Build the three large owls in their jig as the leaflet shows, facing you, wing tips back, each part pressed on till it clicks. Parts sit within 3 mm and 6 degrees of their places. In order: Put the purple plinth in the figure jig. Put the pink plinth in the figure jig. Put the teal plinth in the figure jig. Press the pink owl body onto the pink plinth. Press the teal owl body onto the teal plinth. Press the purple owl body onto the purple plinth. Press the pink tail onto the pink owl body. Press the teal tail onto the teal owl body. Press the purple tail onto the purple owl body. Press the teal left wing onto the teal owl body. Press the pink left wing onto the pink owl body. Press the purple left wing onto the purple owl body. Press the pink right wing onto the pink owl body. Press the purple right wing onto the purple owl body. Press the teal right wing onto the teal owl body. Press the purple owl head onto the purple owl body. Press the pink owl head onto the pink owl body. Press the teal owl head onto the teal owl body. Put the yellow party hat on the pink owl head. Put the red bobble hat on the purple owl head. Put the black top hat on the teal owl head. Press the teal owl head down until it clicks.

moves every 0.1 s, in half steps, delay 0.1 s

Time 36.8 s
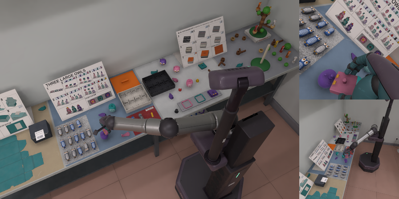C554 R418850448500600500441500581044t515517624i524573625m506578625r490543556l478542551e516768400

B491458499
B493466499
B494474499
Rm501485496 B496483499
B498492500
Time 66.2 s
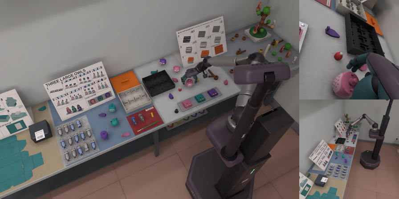C554 R558870554500600501400500502073t515503625i524590626m507591625r490540566l479539560e642771508

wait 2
Rt500504500i500496500m500495500
hold
Ri500496500m500495500
Rt500504500i500496500m500495500
Ri500496500m500495500
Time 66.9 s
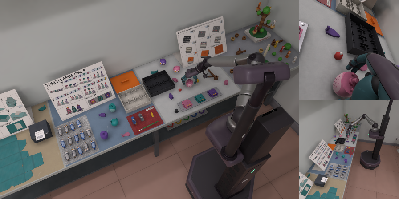C554 R558870554500600501400500502065t515506625i524587626m507586625r490540566l479539560e642771509

Rt500504500i500495500m500495500
Rt500503500i500495500m500495500
Rt500504500i500495500m500495500
Rt500504500i500495500m500495500
Rt500504500i500495500m500495500
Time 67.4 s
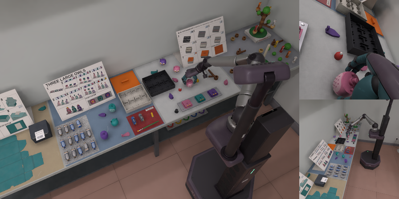C554 R558870554500600501400500502051t515512625i524579626m506578626r490540566l479539560e642771509

Rt500504500i500495500m500499500
Rt500499500i500494500
R500498497t500506499i500497499m500496499
R500494497t501518497i499493498m500490497r500500497l500501498
R500488497t502529494i498489497m499487496l501500497
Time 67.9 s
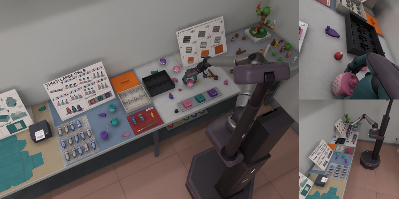C554 R558870554500600501400500502047t515513624i524574625m506575625r490540566l479539560e642771509

R502478499t502530494i498487498m499486496r500500497l501501497
R502466499t502530493i499485497m499485495r500500497l501501497
R502454499i499485497r500500497
R500448497r500500497l500500498
R500452497m500485496r500500497l500500498
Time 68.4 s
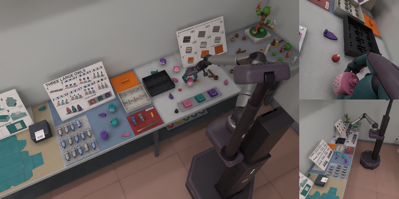C554 R558865554500600501400500502044t516515624i524574625m506575625r490540561l479540555e643768507

R499462498
Rt501529493r500501497l500501498
hold
hold
Rr499501499l500501498
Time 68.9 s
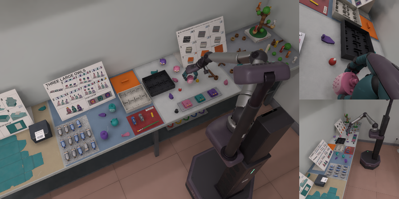C554 R557859554500600501400500502044t516515624i524574625m506575625r490541557l479541552e643764506

R502498499
hold
Rr500502499
hold
R502498499
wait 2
R499484486500498500500
R495470468500496500500
R487462436500492500500
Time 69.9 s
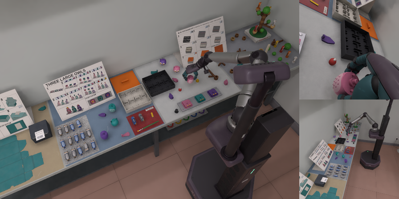C554 R558858553500600501400500501044t516515624i524574625m506575625r490543556l478542550e643763506

R482468407502488499500
R477478381502484499500
R474486365502480499500
R472494359502480499500
R472502359502480499500
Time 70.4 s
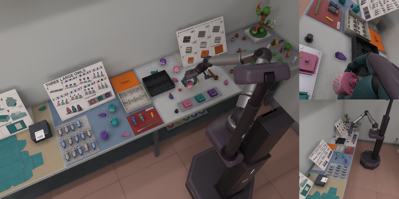C554 R553853530501600502401501490044t516515624i524574625m506575625r490543556l478542550e644752500

R475510369500482500500
R479516387500484500500
R488524420500488500500
R493530452
R498524478
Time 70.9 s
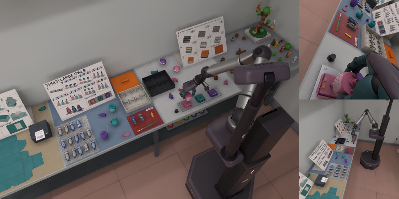C554 R549857509501600503402501480044t516515624i524574625m506575625r490543556l478542550e640748499

R498514491
hold
Rt500529493m500484495
hold
hold
